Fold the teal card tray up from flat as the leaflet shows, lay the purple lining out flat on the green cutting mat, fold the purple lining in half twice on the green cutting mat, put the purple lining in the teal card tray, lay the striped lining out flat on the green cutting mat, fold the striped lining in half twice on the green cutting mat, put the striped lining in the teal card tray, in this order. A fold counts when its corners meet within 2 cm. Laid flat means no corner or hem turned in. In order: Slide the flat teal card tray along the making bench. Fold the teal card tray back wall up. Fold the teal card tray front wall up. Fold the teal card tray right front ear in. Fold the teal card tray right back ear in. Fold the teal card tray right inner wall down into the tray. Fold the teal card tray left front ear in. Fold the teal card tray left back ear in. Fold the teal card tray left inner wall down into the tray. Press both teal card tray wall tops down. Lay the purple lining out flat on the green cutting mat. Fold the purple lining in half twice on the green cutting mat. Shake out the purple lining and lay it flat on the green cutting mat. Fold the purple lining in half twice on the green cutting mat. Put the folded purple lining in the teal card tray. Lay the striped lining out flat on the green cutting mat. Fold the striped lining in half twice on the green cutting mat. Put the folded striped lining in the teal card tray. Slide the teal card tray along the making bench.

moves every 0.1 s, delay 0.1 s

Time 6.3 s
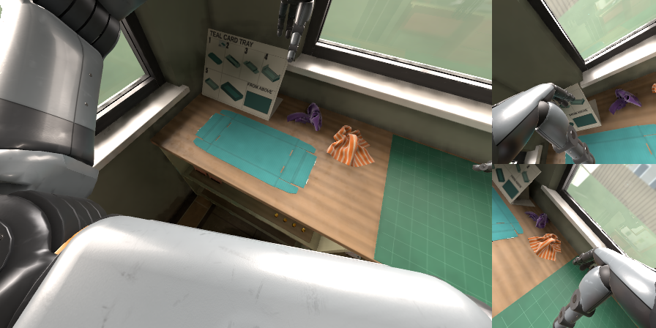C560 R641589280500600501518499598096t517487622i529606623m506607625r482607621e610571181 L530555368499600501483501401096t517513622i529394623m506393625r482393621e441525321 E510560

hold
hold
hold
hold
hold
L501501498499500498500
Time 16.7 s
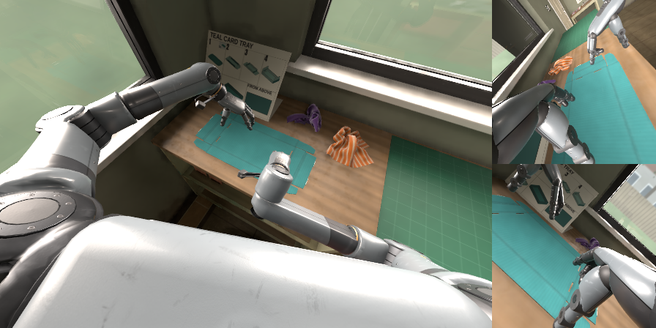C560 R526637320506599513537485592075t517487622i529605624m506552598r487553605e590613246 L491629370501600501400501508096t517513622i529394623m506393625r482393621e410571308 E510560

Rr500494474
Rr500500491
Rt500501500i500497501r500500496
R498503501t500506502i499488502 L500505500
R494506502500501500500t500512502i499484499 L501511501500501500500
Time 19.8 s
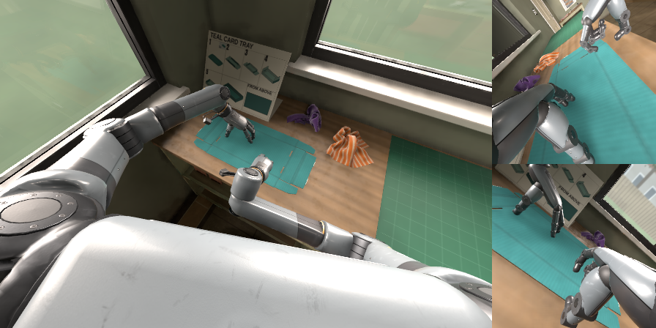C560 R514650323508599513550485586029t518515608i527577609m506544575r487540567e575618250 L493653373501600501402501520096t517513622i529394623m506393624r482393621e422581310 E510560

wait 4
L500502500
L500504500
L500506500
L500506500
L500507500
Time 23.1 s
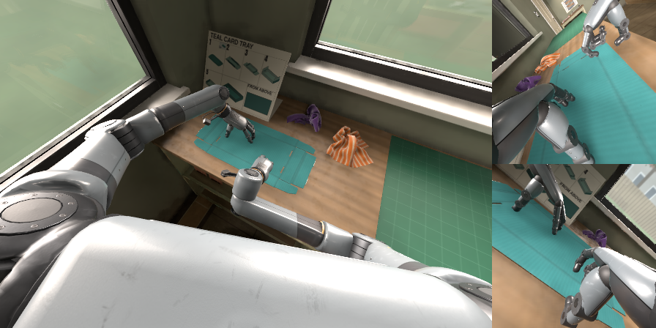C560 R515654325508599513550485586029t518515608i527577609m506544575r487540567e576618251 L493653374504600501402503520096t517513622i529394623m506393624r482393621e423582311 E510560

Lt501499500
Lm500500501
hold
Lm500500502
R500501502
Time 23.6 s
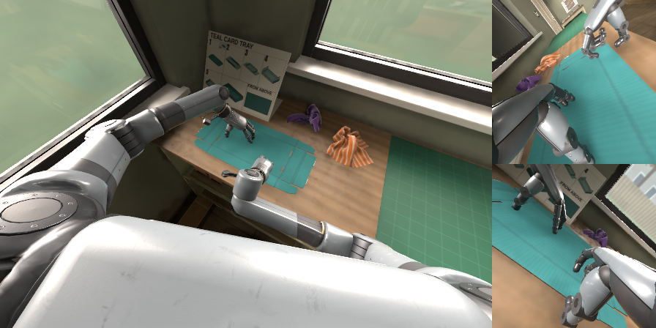C560 R515655325508599513550485586029t518515608i527577609m506544575r487540567e576618250 L493653374504600501402504520096t517513621i529394623m506393624r482393621e423582311 E510560

R500501503
hold
R501501502 Lt500499500
hold
Lt500498500
Lt500497501m500499500
Lt500497501
Lt500496501
hold
R501502501 Lt500496501m500500501
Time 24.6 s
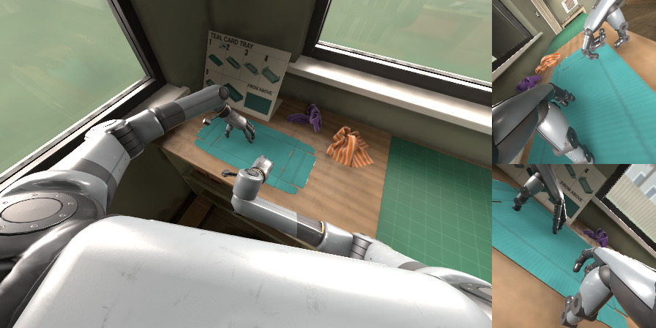C560 R515655326508599513550485586029t518515608i527577609m506544575r487540567e576618251 L493653374504600501402503520096t517511622i529394623m506392624r482393621e423582311 E510560

R501503501
R500504502 Lt500498500
R500504502
R500503501
R501503501 Lm500501501
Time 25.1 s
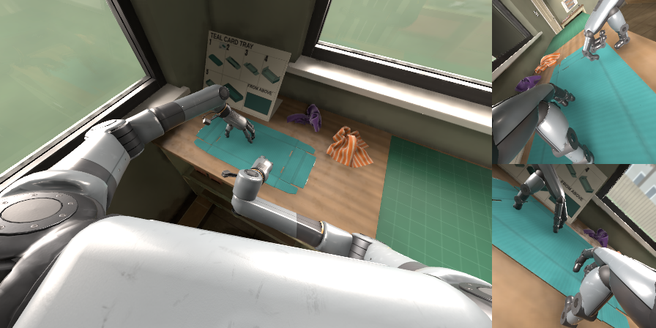C560 R515656326508599513550485586029t518515608i527577609m506544575r487540567e576618250 L493653374503600501402503520096t517509622i529394623m506392624r482393621e423582311 E510560

R501503502
R501503502
R500503501
R500504501
hold
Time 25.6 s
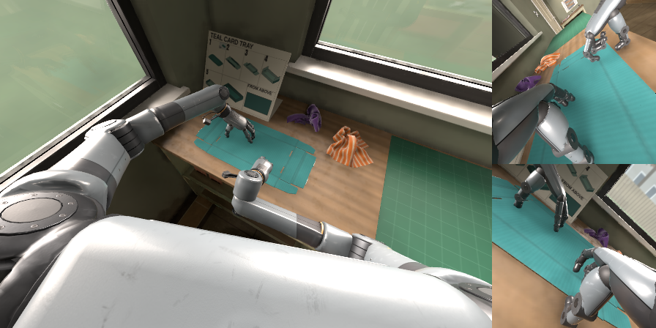C560 R515657326508599513550485586029t518515608i527577609m506544575r487540567e576618250 L493653374503600501402503520096t517509622i529394623m506393624r482393621e423582311 E510560

R501501501
hold
hold
Lm500501501
Rt500501500
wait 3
Rt499500500
Rt499499500
hold
R501502502t500499500
R501502503 Lm500502502
R502503503
R502503504
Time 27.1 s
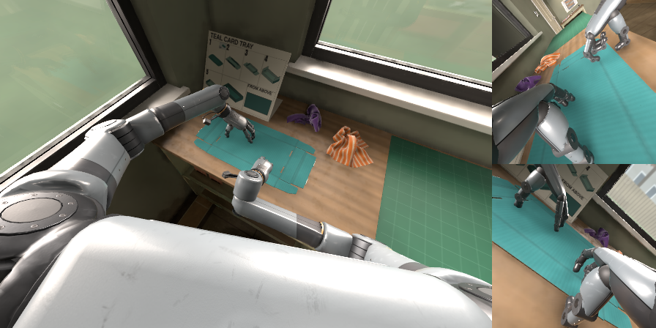C560 R515657326507599513550485586029t517515608i527577609m506544575r487540567e576618250 L493653374503600501402503520096t517509622i529394623m506393624r482393621e423582311 E510560

R502502504 Lt501499500
R502502504 L500509500m500501501
R502502504t501501500
R502502504
R503501504
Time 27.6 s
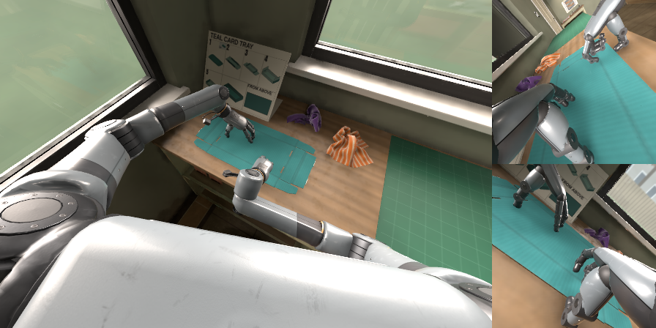C560 R515657327507599513549486586029t517515608i527577609m506544575r487540567e576618251 L493653374504600501402504520096t518509622i529394623m506393625r482393621e423582311 E510560

R503501505
R503502505 Lm500501500
R502502505
R503501505
R503501505 L499509499t500499500m500503501
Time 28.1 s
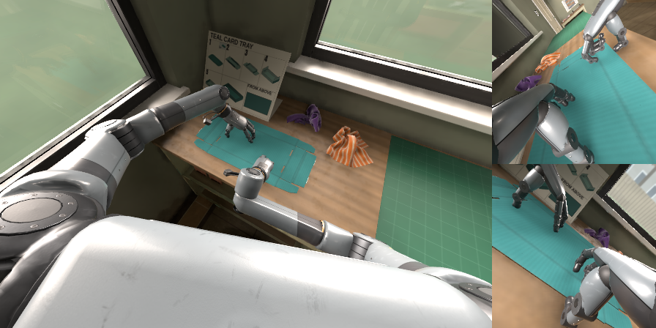C560 R516657328507599512549486586029t517514608i527577609m506544575r487540567e576618251 L493653374503600501402503520096t518509622i529394623m506392624r482393621e423582311 E510560

R502501505t500502499 L499510499
Lt499499500
Lt499500501
Lt499499501m500504502
Lm500504502
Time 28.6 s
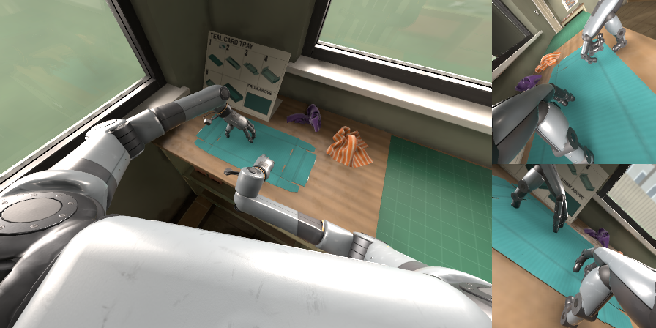C560 R516657328507599512549486586029t517515608i527577609m506544575r487540567e576618251 L493653374503600501402503519096t518509622i529394623m506392624r482393621e423582311 E510560

Lt499499500m500504502
Rt501503499
R502501504
Lm500505502
Lm500505501
Rt500502499
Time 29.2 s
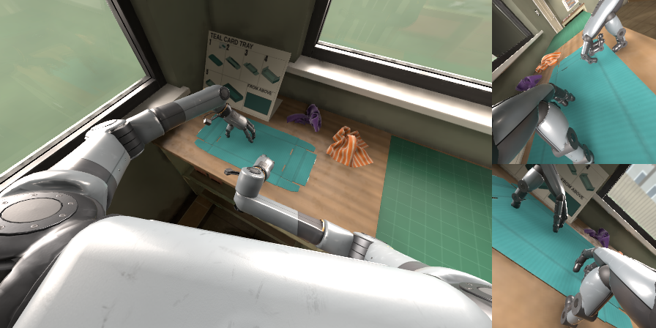C560 R516657328507599513549485586028t518515608i527577609m506544575r487540567e576618251 L493653374503600501402503519096t518509622i529394623m506392624r482393621e423582311 E510560

hold
Lm500506502
Lm500506502
hold
hold
hold
hold
Lm500507502
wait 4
Lm500507502
Rt500501499
Lm500508502
hold
hold
R501500503
R501498503
R501497503 Lt499499500
R501496504
R501495504t500501498
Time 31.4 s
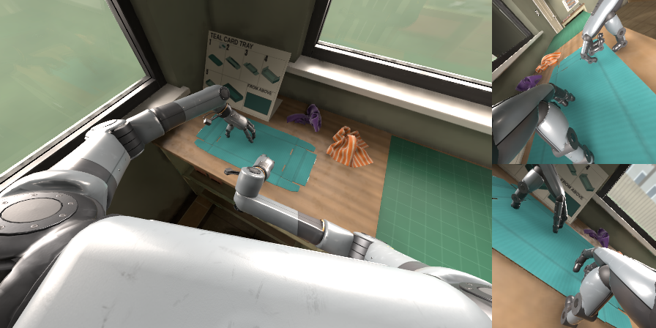C560 R517657328507599513549485586029t517515608i527577609m506544575r487540567e576618251 L494653374503600501402503519096t518509622i529394623m506392624r482393621e423582311 E510560

R501494504 Lm500508502
R501496502t500499500
R501495502
R501495503
R501495503
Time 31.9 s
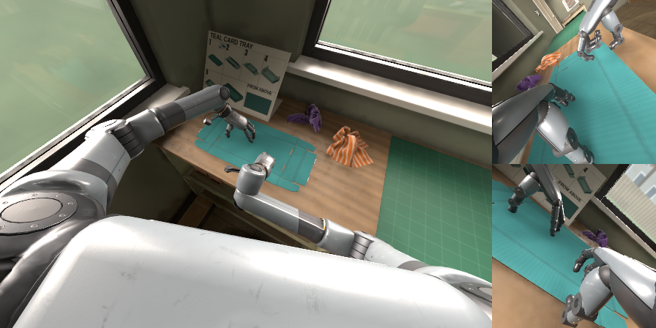C560 R517654329508599513550485586028t517516607i527577609m506544575r487540567e576618252 L493653374504600501402503519096t518509622i529394623m506392624r482393621e423582311 E510560

R500496503t500499500 Lm500509502
R501496503
hold
hold
hold
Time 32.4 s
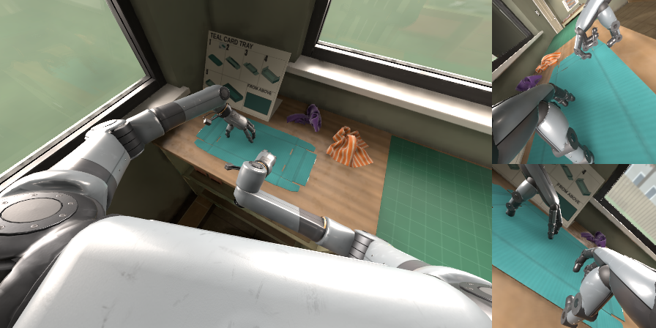C560 R517651330507599513550485586029t517515608i527577609m506544575r487540567e576617252 L494653374504600501402503519096t518509622i529394623m506393624r482393621e423582311 E510560

hold
hold
hold
hold
hold
Lt498498500
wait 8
Lt499499500
Lm500510502
hold
hold
hold
hold
hold
Lt500499501
hold
hold
hold
hold
Rt501500502 Lm500509502
Rt510497506
hold
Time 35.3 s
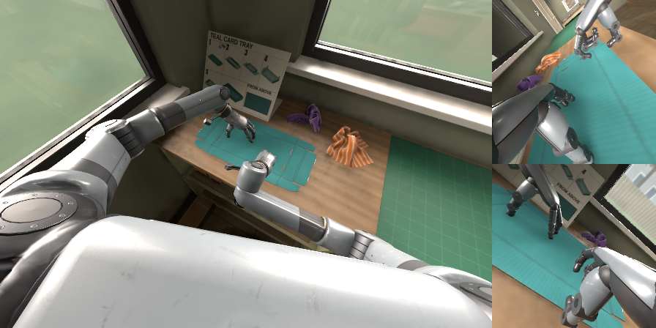C560 R517651330507599513550485586029t518515608i527577609m506544575r487540567e576617252 L494653374504600501402503519096t517509622i529394623m506393624r482393621e423582311 E510560

Rt510495505
Rt511495504
Rt511495503 Lm500508502
Rt512496502
Rt512496501 Lt500498500
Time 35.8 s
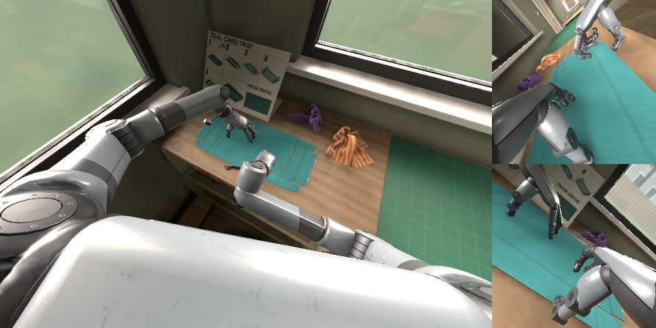C560 R517651330507599513550485586036t534508616i527577609m506544575r487540567e576617252 L494653374504600501402503519096t517509622i529394623m506393624r482393621e423582311 E510560

Rt512496500
Rt512496499
Rt512496498
Rt512497498
Rt512497497
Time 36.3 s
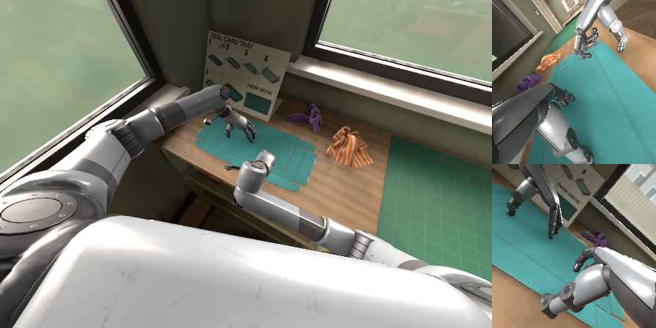C560 R517651330507599513550485586042t555501616i527577609m506544575r487540567e576617252 L494653374504600501402503519096t517509622i529394623m506393624r482393621e423582311 E510560

Rt512498496
Rt512498496
Rt512498495
Rt512498494
Rt512498494
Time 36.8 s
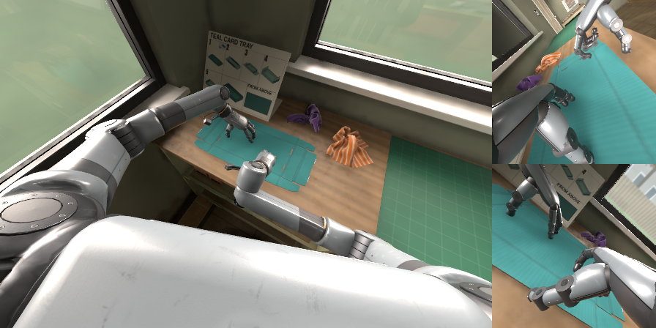C560 R517651330507599513550485586046t574498610i527577609m506544575r487540567e576617252 L494653374504600501402503519096t517509622i529394623m506393624r482393621e423582311 E510560

Rt512499493
Rt511499492
Rt511498491
Rt510498490
Rt510499490
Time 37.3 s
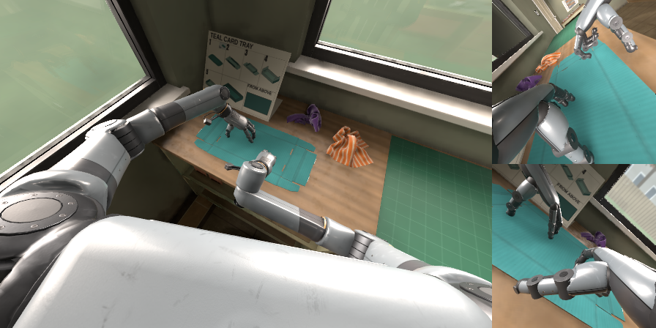C560 R517651330507599513550485586049t592495598i527577609m506544575r487540567e576617252 L494653374504600501402503519096t517509622i529394623m506393624r482393621e423582311 E510560

Rt509502490
Rt509503491
Rt508504490
Rt507504492
Rt504502495
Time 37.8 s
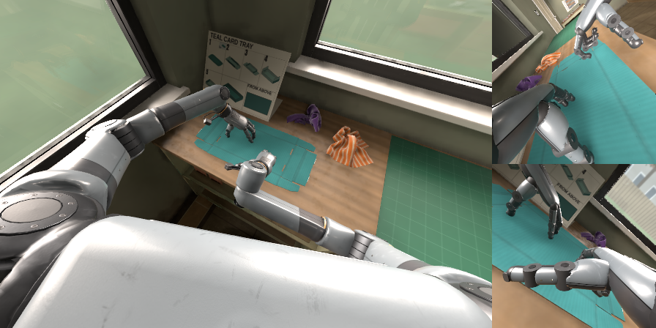C560 R517651330507599513550485586047t605497584i527577609m506544575r487540567e576617252 L494653374504600501402503519096t517509622i529394623m506393624r482393621e423582311 E510560

hold
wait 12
Lm500509503
hold
hold
Lm500509502
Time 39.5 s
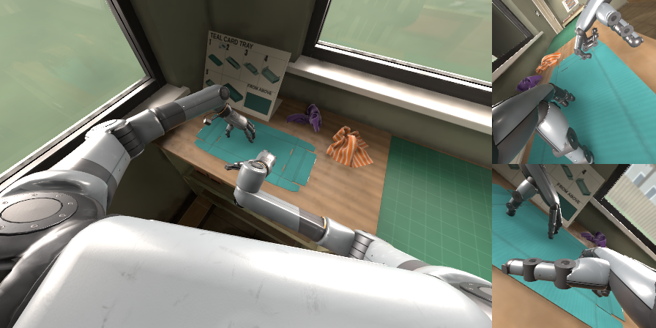C560 R517651330507599513550485586045t609499579i527577609m506544575r487540567e576617252 L494653374504600501402504519096t517509622i529394623m506393625r482393621e423582311 E510560

hold
L497510498
hold
Lm500508501
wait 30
R506499505
R513498508
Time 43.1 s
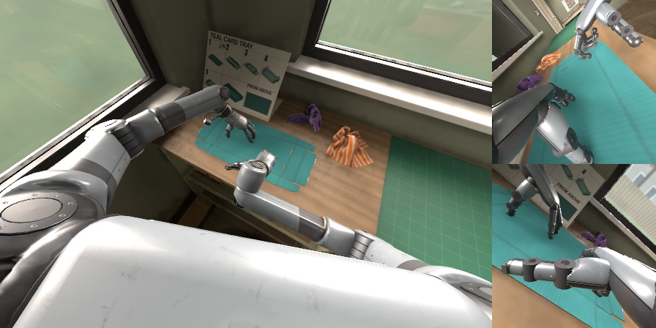C560 R518651330507599513549485586045t609499579i527577609m506544575r487540567e576617252 L494653374504600501402503519096t517509622i529394623m506393625r482393621e423582311 E510560

R519497510501500500500
R521496512501500499500
R523497515501500499500e515493503
R523497518502500499500
R522498522
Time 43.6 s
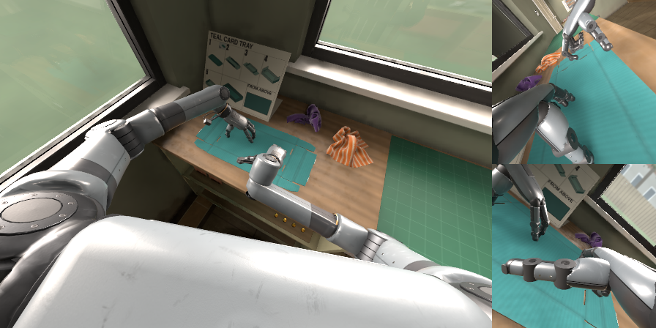C560 R529650336508599514549483585045t609499579i527577609m506544575r487540567e582615252 L494653374504600501402503519096t517509622i529394623m506393624r482393621e423582311 E510560

R521499525 Lt501498501
R520501528
R519501530e506492514
R518502532
R517503532
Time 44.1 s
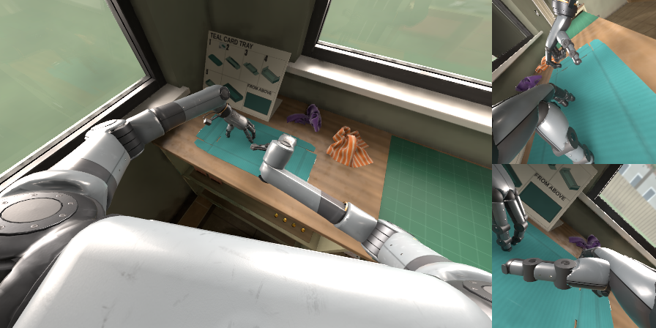C560 R540649351509598515549482585045t609499579i527577609m506544575r487540567e587611257 L494653374503600501402503519096t517509622i529394623m506393624r482393621e423582311 E510560

R515504531
R515504531
R514505529 Lm500507502
R512508527
R510510523e498493513
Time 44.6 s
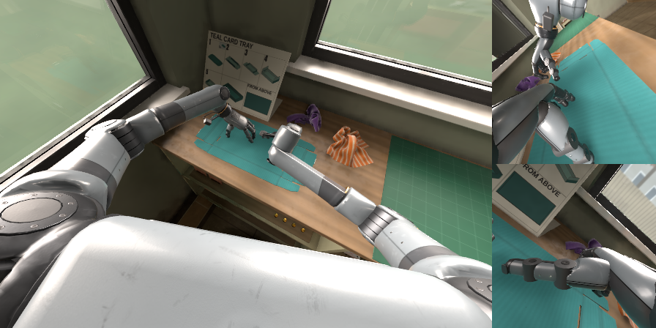C560 R548651367509598515549482585045t609499579i527578609m506544575r487540567e586608265 L494653374503600501402503520096t518509622i529394623m506393625r482393621e423582311 E510560

R508511520
R506512516
R504512513 Lt500499500
R502508508
R500503503
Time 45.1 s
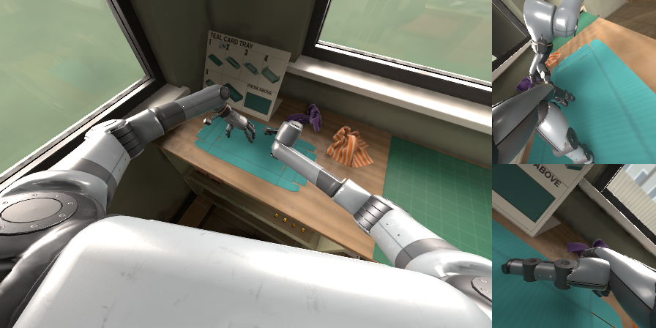C560 R552657376509598515549482585045t609499579i527578609m506544575r487540567e583605271 L494653374503600501402503520096t518508622i529394623m506393625r482393621e423582311 E510560

hold
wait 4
Lm500508501
hold
hold
R500502501 Lm500508502
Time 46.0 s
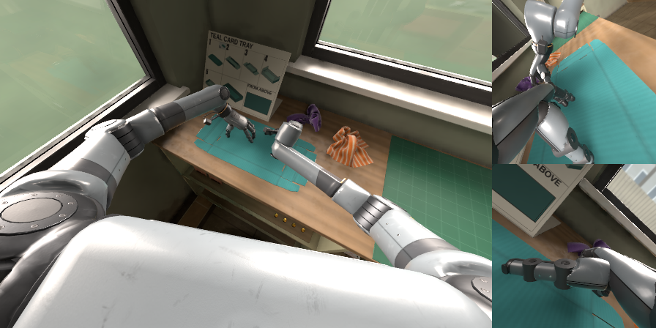C560 R552657375509598516549482585045t609499579i527578609m506544575r487540567e583605271 L494653374503600501402503519096t517509622i529394623m506393624r482393621e423582311 E510560

R500503501
R499504501
R499504501
hold
R500503501
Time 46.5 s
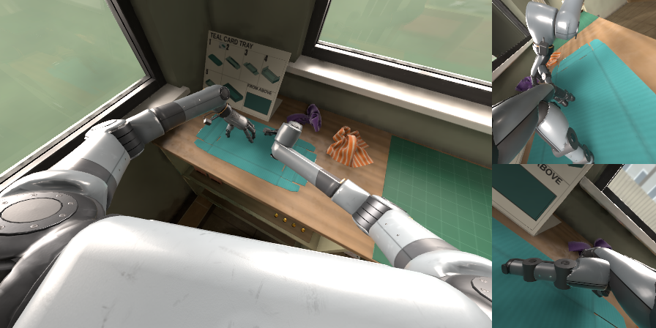C560 R552658376509598516549482585045t609499579i527578609m506544575r487540567e583606271 L494653374503600501402503519096t517509622i529394623m506393624r482393621e423582311 E510560

R500503501
R500503501
R500503501
R500504501
R500504501 Lm500508503
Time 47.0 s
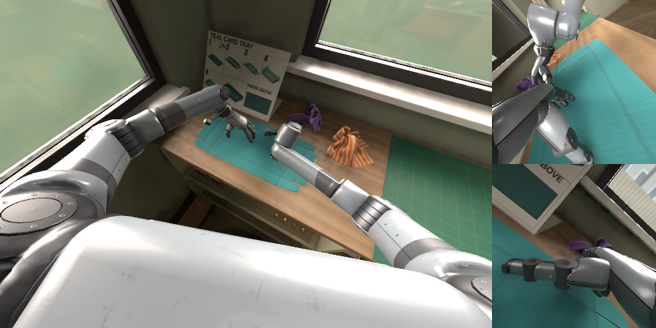C560 R552659376509598516549482585045t609499579i527577609m506544575r487540567e582606271 L494653374503600501402503519096t517509622i529394623m506393624r482393621e423582311 E510560

R500500501
hold
R500501501 Lm500508502
hold
hold
hold
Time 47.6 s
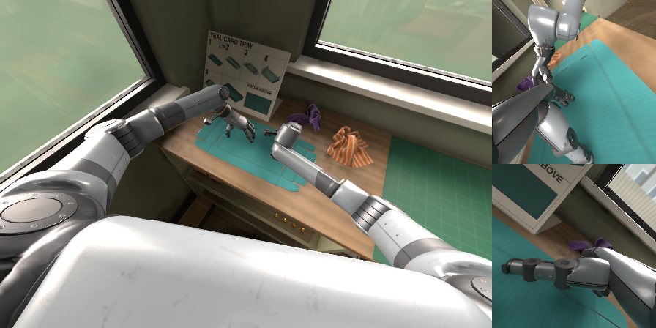C560 R552659376509598516549482585045t609499579i527578609m506544575r487540567e582606271 L494653374504600501402503519096t517509622i529394623m506393625r482393621e423582311 E510560

Lm500508501
hold
hold
Lt501498501
hold
hold
hold
hold
Lt501499500
hold
Lm500507502
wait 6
R500502501
R499502500
R498503498
R498502498
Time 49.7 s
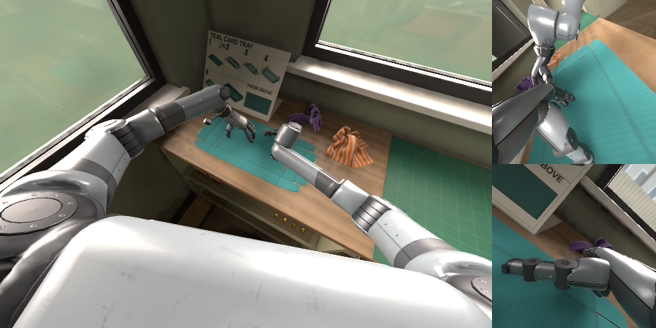C560 R552659375509598516549482585045t609499579i527578609m506544575r487540567e582606270 L494653374503600501402503520096t518508622i529394623m506393625r482393621e423582311 E510560

R498502498 Lt500500499m500508502
R499503499
R499503499 Lt500499500
R499503499
R499502499
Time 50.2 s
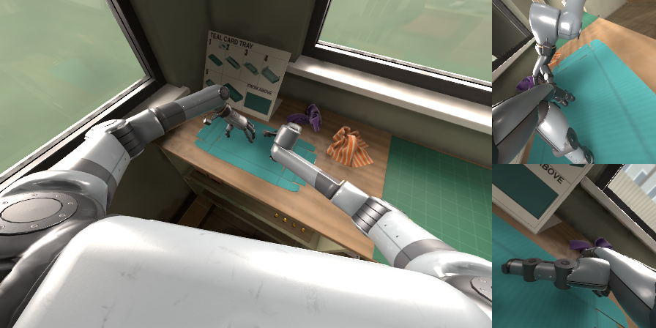C560 R551659374509598516549482585045t609499579i527579609m506544575r487540567e582606270 L494653374504600501402503519096t517509622i529394623m506393625r482393621e423582311 E510560

R499503499
R499503499
R499503499
R499502499
hold
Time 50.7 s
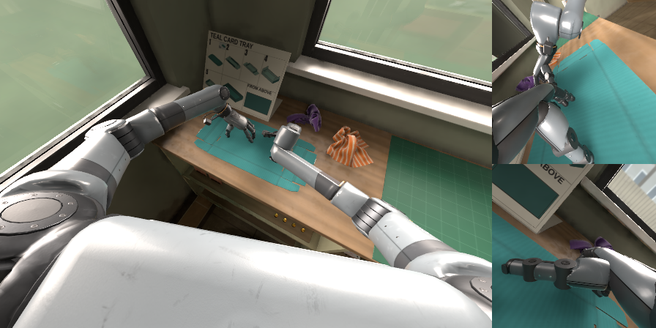C560 R551659374509598516549482585046t609499579i527580609m506544575r487540567e583607269 L494653374504600501402503519096t517509622i529394623m506393625r482393621e423582311 E510560

R499503500
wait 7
Lm500508501
hold
hold
hold
hold
hold
Lm500508502
hold
hold
hold
Lm500507503
hold
hold
hold
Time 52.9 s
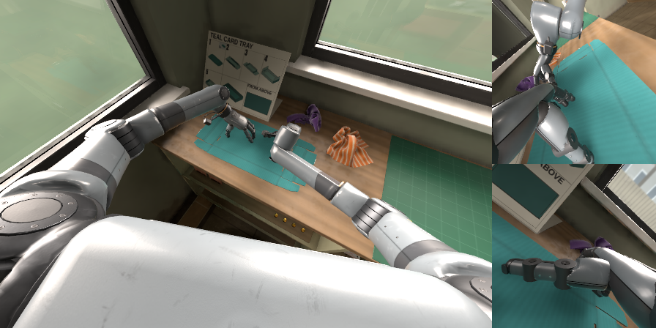C560 R550659374509598516550482585046t609499579i527580609m506544575r487540567e583607269 L494653374504600501402503519096t517509622i529394623m506393625r482393621e423582311 E510560

hold
hold
hold
Lm500508501
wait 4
R499502500499499499500 Lm500507502
R499501500
R499501500
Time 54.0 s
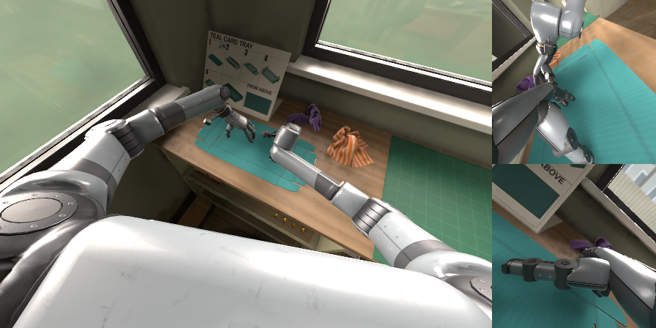C560 R550659373510598516549482585046t609499579i527580609m506544575r487540567e583607269 L494653374504600501402503519096t517509622i529394623m506393624r482393621e423582311 E510560

R499501500
R499501499
R498501499
R498501498
hold
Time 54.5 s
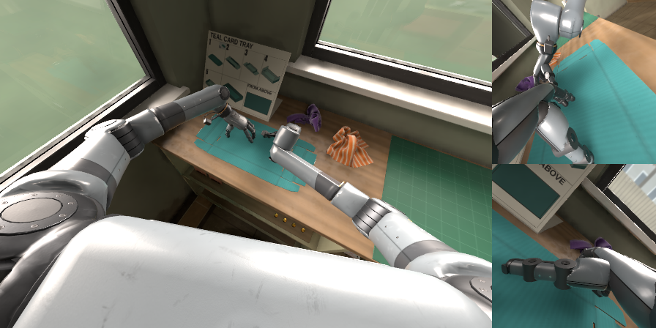C560 R550659373510598515549482585046t609499579i527581610m506544575r487540567e583607269 L493653374504600501402503520096t517509622i529394623m506393625r482393621e423582311 E510560

R498501499
Lt501498501
hold
hold
hold
hold
hold
hold
Lt501499500
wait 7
Lm500506501
hold
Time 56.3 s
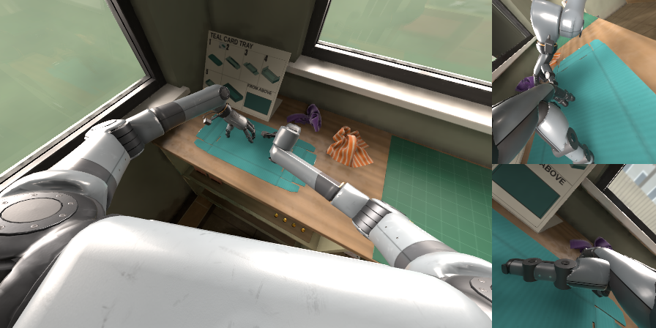C560 R550659372510598515549482585047t609499579i527582610m506544575r487540567e583607269 L493653374503600501402503520096t518509622i529394623m506393624r482393621e423582311 E510560

hold
hold
Lm500506502
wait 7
Lm500506502
hold
hold
hold
hold
R499500500
R499499500
R498498500 Lt500498500
R498497501
R498496501
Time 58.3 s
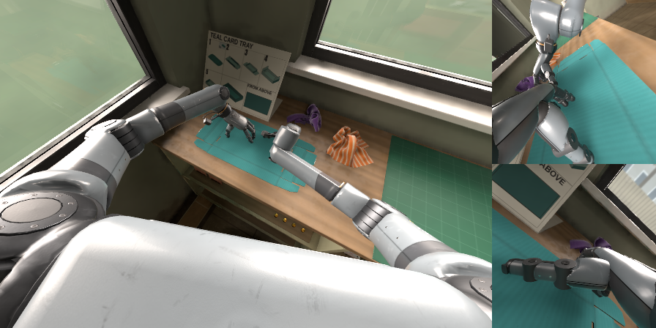C560 R550659372510598515549482585047t609499579i527582610m506544575r487540567e583607269 L493653374503600501402503520096t518509622i529394623m506393624r482393621e423582311 E510560

R498495500 Lm500506502
R499496500 L498509499
R500497501
R500497501 Lt501499501
R500497500
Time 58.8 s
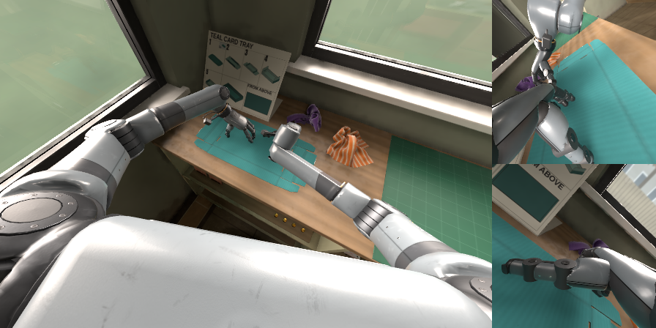C560 R549656372510598515549482585045t609499579i527578609m506544575r487540567e583607268 L493653374504600501402503520096t517509622i529394623m506393625r482393621e423582311 E510560

R500498500
R500499501
hold
hold
hold
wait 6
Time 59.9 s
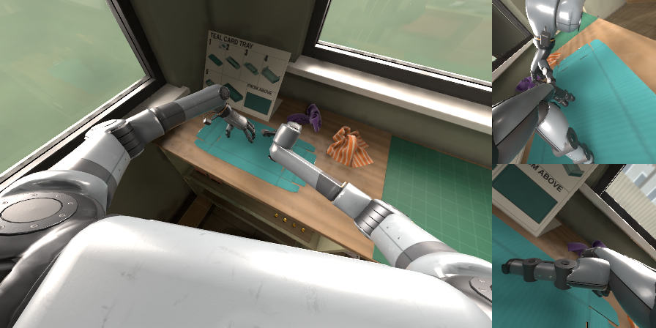C560 R549655372510598515549482586045t609499579i527578609m506544575r487540567e584607268 L493653374504600501402503520096t518508622i529394623m506393625r482393621e423582311 E510560

hold
Lt501500500
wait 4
R502498499 L498505499499498503500
R504494496499500501500 L498500499499497503500m500505501
R507491494498500501500 L498496499499493503500
R508490492498500501500 L498494499500490502500t499503500
R508488490498500501500 L499494498500487501500t499504500m500499500
R509487489497500501500 L500496497500484501500t499504499m500496499
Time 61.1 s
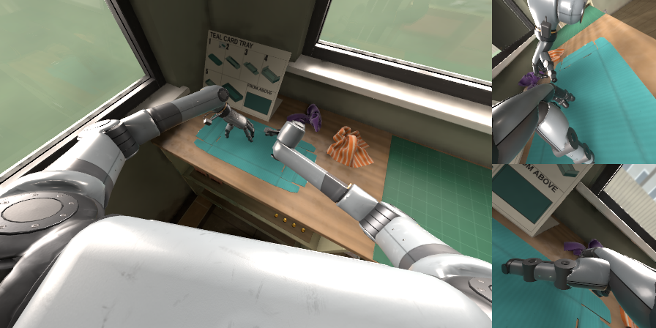C560 R552652368508599513549484586045t609499579i527578609m506544575r487540567e587606265 L493652373501600500401501510096t518509623i529394623m506398626r482393621e419581309 E510560

R509488489497500501500 L500498497501483500500
R510489488497500501500 L500499498501484500500m500497499
R508490487496498502500e514495493 L500500498500484500500
R508491487495495502500 L500500497501483500500
R508493487495494502500 L500500497501483500500
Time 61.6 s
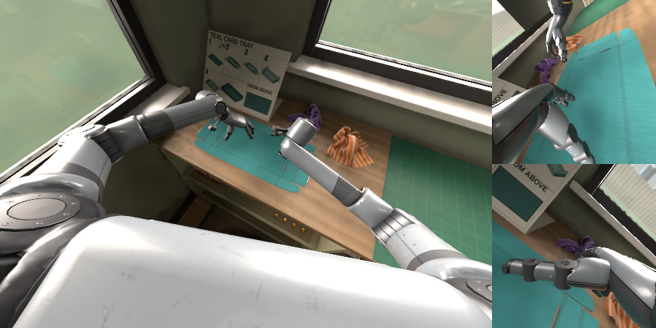C560 R557645362506600508548490587045t609499579i527578609m506544575r487540567e593605261 L493650371500600501402500480096t517513622i529394623m506393625r482393621e412581305 E510560

R507494486495494502500 L500500497500484500500
R506495486495493502500 L500500498500484500500
R507495486495493501500 L500501497501483500500e493504492
R507495486495494501500 L500500497501483500500
R507494487495494502500 L500500497501484500500
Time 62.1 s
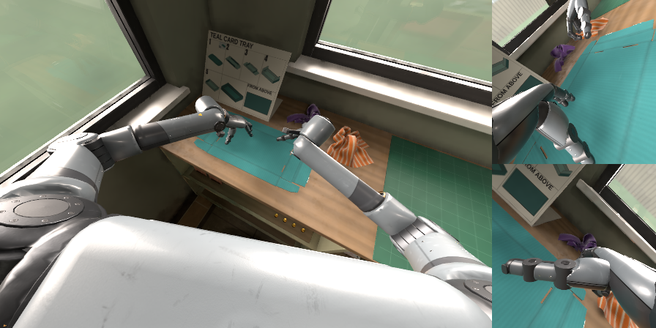C560 R560642354502600500537500593045t609499579i527578609m506544575r487540567e600603256 L492650370500600502413500450096t517513622i529394623m506393625r482393621e407583300 E510560

R507495486494494502500 L500500498501484500500
R507495486494494502500 L500500498500483500500
R506495487495494502500 L500500497500483500500
R507496488495494502500 L500500497501484500500
R506497489495494502500 L500500498501485500500
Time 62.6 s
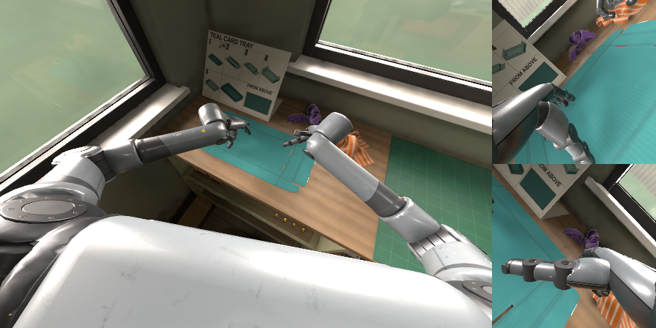C560 R564639346499599489524511596045t609499579i527578609m506544575r487540567e607599250 L492650368499600502435501424096t517513622i529394623m506393625r482393621e407591294 E510560

R505496490496495501500 L500500498501487500500
R504497491497496501500 L500500499500491500500
R503498493498497501500 L500500499500494500500
R502499496 L500500499
L501500499500499500500
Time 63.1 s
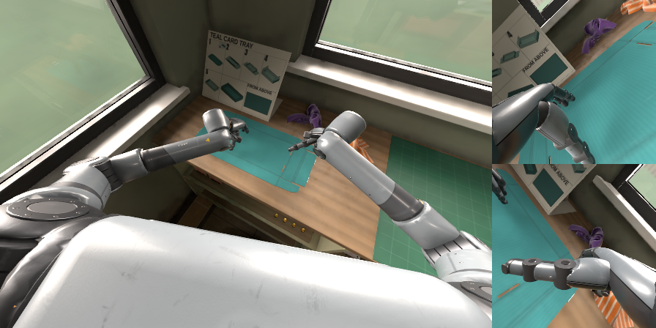C560 R566637341498599484517516597045t609499579i527578609m506544575r487540567e610597248 L492650368499600503450502413096t517513622i529394623m506393625r482393621e408594292 E510560

R500500500
hold
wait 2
R500500499
R499499498
hold
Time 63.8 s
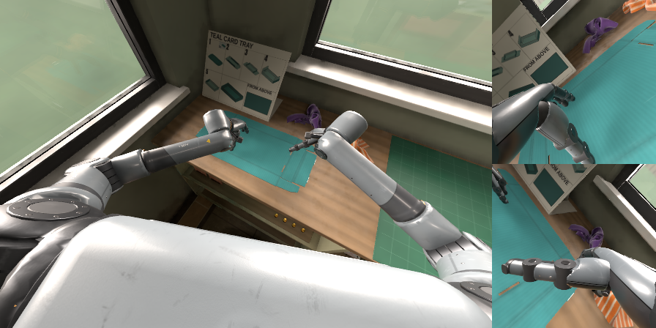C560 R567637340498599483517517597045t609499579i527578609m506544575r487540567e610597247 L492650367498600503451502413096t517513622i529394623m506393625r482393621e409595292 E510560

R500500500
hold
R500500500
Rt476494525i501510513
Rt445490540i502523516
Rt414490538i502523512
